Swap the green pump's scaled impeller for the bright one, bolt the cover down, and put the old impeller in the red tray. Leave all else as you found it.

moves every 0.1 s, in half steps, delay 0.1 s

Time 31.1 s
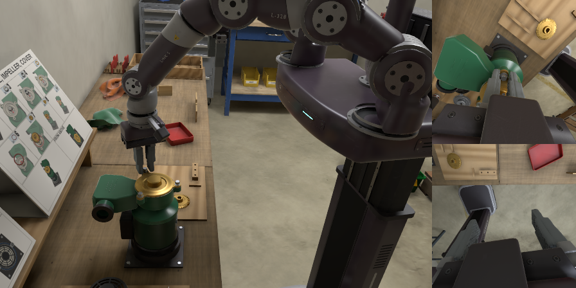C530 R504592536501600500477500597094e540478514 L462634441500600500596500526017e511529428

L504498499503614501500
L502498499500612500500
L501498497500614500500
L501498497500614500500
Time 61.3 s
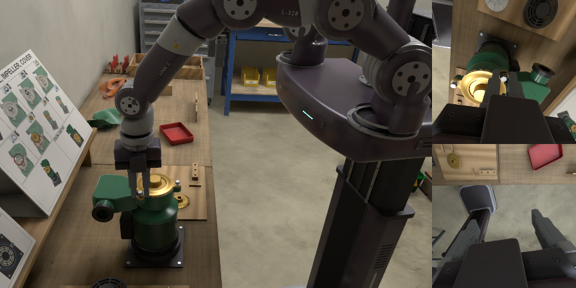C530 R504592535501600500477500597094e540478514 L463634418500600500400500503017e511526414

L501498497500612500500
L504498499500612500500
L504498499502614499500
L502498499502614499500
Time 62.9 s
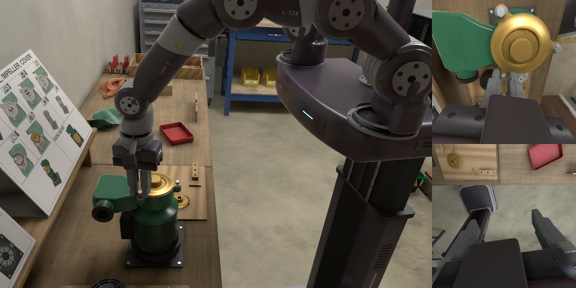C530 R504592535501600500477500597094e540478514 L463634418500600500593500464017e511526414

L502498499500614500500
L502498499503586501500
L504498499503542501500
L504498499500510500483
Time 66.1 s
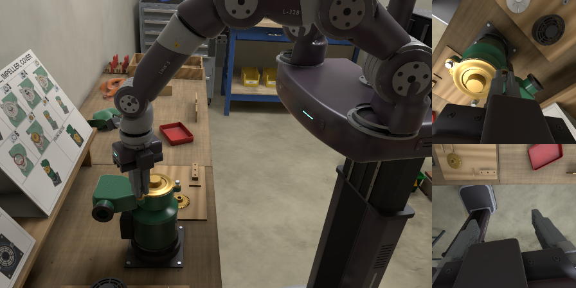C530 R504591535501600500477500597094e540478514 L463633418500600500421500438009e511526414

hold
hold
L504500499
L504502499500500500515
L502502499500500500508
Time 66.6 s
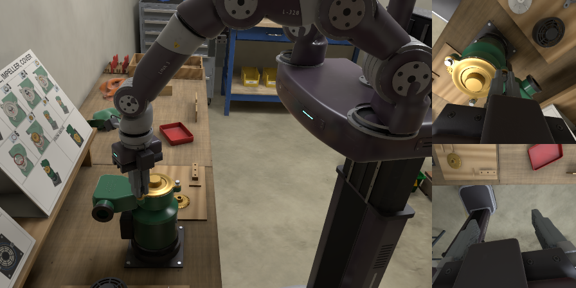C530 R504592536501600500477500597094e540478514 L463634418500600500421500438009e511526414

hold
hold
hold
hold
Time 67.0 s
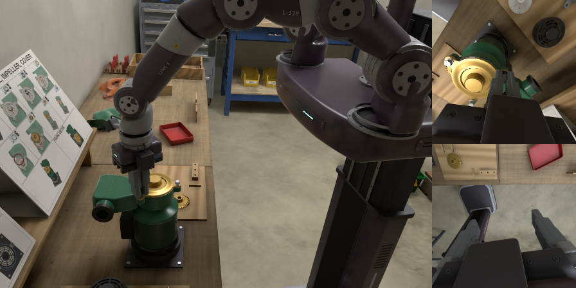C530 R504592535501600500477500597094e540478514 L463634418500600500421500438017e511527414

L502496499501508502500
L504488499501544502500
L504480499500584500500
L509478503500608500500
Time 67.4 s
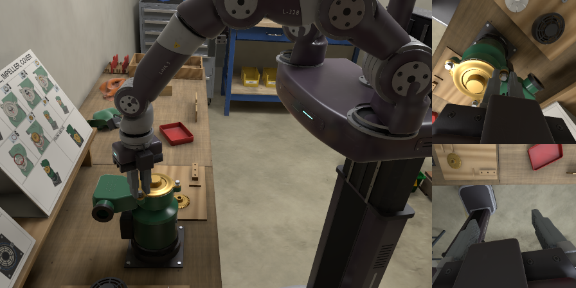C530 R504592535501600500477500597094e540478514 L463632418500600500409500458017e512525414

L515480508500614500500
L520488510500616500500
L523494513502616499500
L525496513502616499500
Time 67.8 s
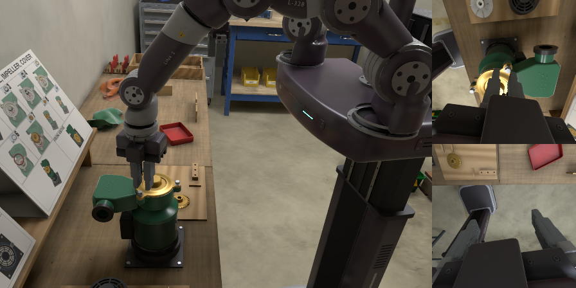C530 R504592536501600500477500597094e540478514 L466629420499600500410500543017e514521415

L525498513499614498500
L523498513500616500500
L525498513502614499500
L525498513500614500500
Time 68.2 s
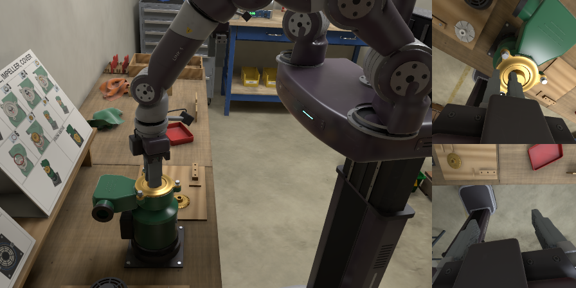C530 R504592535501600500477500597094e540478514 L471629423500600500466500594017e515519417

L525498513500616500500
L523498513500616500500
L525500513499614498500
L523498511499614498500
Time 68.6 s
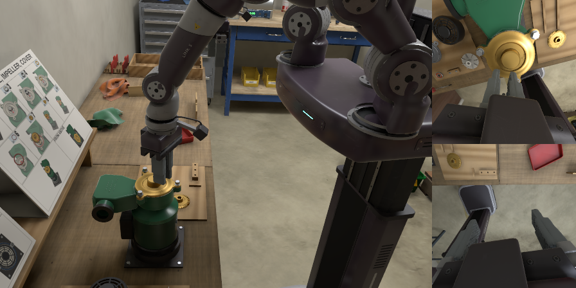C530 R504592536501600500477500597094e539478514 L476629426500600500560500580017e518516419

L523498513502616499500
L525502513502616499500
L523504511500616500500
L518510509500614500500
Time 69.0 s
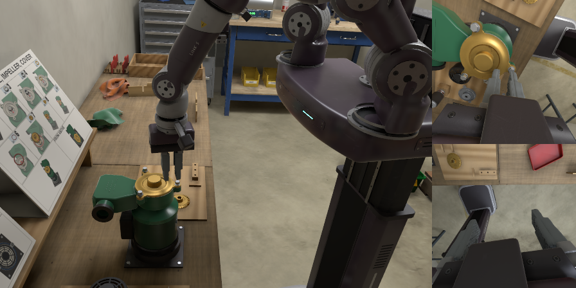C530 R504592536501600500477500597094e539478514 L481629429500600500599500514017e519515421

L515516506502614499500
L509522501502610499500
L504522499501600502500
L502512499501560502500
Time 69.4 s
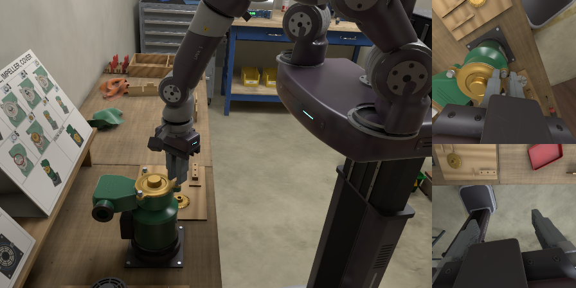C530 R504592536501600500477500597094e539478514 L483634431500600500569500427017e518518423

L504502499500520500500
hold
hold
L501498497500498500483
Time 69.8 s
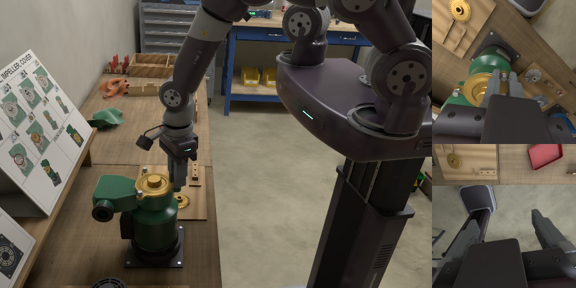C530 R504592536501600500477500597094e540478514 L483635431500600500554500416017e518518423

hold
hold
hold
L502498499501492502500
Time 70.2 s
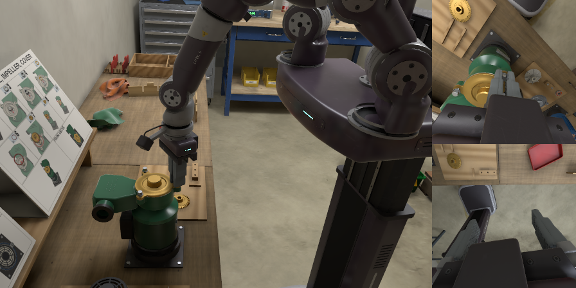C530 R504592536501600500477500597094e539478514 L483635431500600500555499416009e518518423

L502498499501452502500
Re502500499 L502498499500410500500e494496500
L502498499500392500500
L502498499500390500500
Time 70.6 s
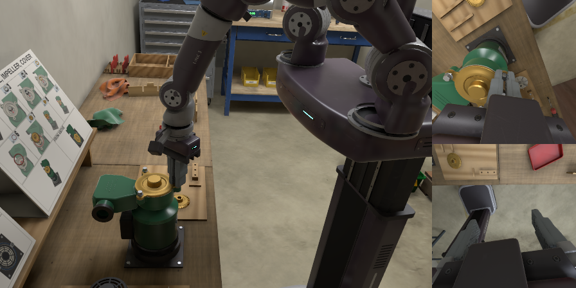C530 R504592535501600500477500597094e540478514 L483635431500600500587500450009e518518423

L501498497500390500500
L501498497500388500500
L502498499500388500500
L502498499500388500500
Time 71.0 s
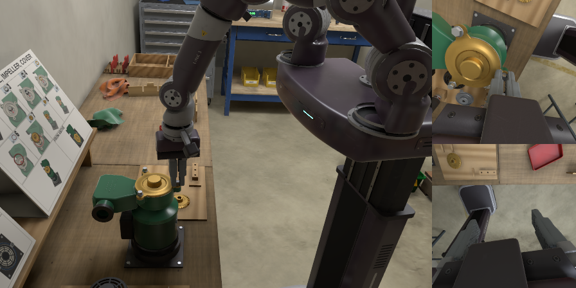C530 R504592536501600500477500597094e540478513 L483635431500600500591500542009e517518423

L502498499500388500500
L502498499500388500500
L502498499500388500500
L502498499500388500500
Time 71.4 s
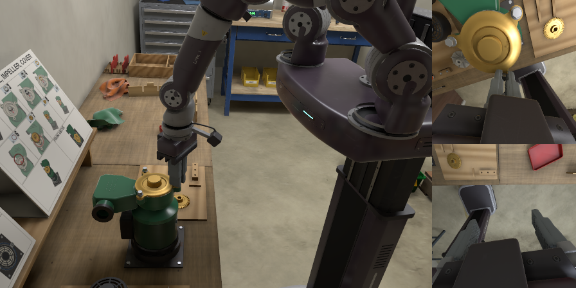C530 R504592535501600500477500597094e540478513 L483635431500600500537500593009e518518423

L502498499500390500500
L502498499500390500500
L502498499499388498500
L502498499499386498500
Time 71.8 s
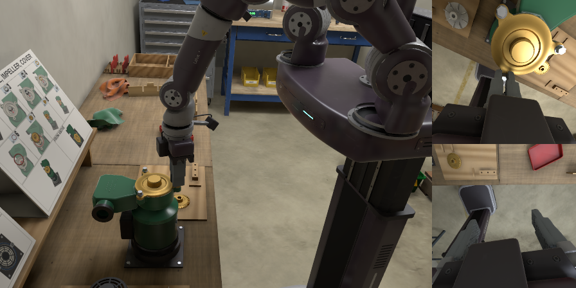C530 R504592535501600500477500597094e540478513 L483635431500600500444500583009e517518423

L502498499498388501500
L502498499499388503500
L502498499501390502500
L502498499500388500500
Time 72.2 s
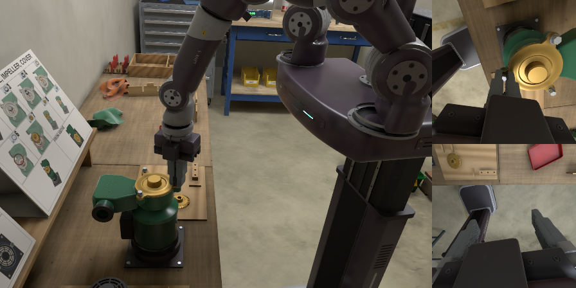C530 R504592535501600500477500597094e540478513 L483635431500600500403500523009e518518423

L502498499500386500500
L502498499500388500500
L502498499498388501500
L502498499498396501500
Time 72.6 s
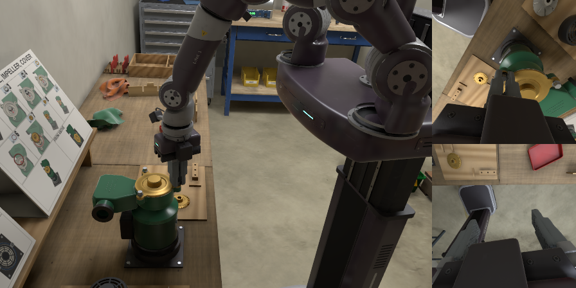C530 R504592535501600500477500597094e540478513 L483635431500600500426500432009e518518423

L502498499500438500500
L502498499500480500500
hold
hold
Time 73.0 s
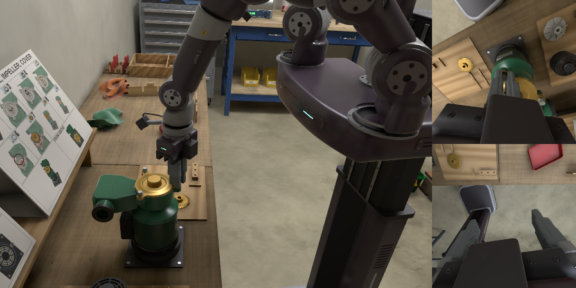C530 R504592535501600500477500597094e540478513 L483635431500600500448500415009e518518423

L502498499501500502515
L502498499501500502508
L502498499500500500500
hold
L503500497500508500500
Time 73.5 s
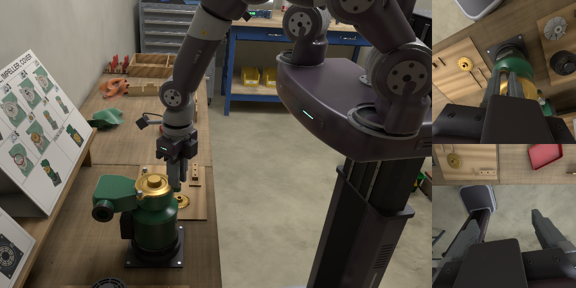C530 R504592536501600500477500597094e540478513 L483635431500600500448500415017e518518423

L503500497500548500500
L504498499500592500500
L502498499502610499500
L502498499502614499500
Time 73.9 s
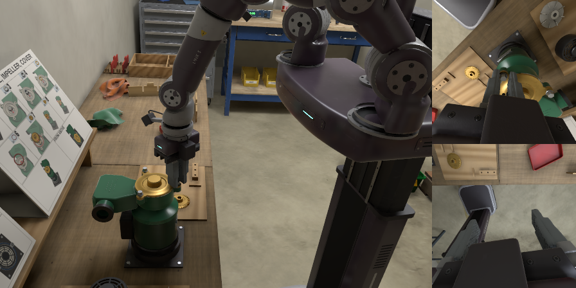C530 R504592535501600500477500597094e540478513 L483635431500600500421500439017e518518423

L501498497501612502500
L501498497501614502500
L504498499502614499500
L504498499502614499500
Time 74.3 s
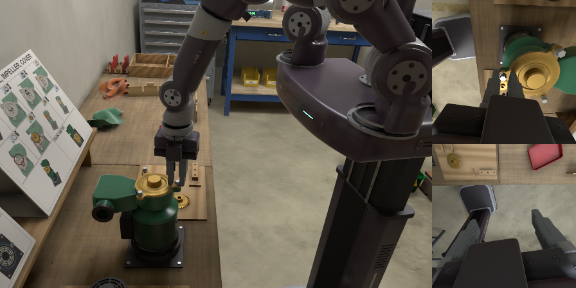C530 R504592536501600500477500597094e540478513 L483635431500600500405500532017e518518423

L503500497500612500500
L503500497500614500500
L502498499500614500500
L502498499500612500500
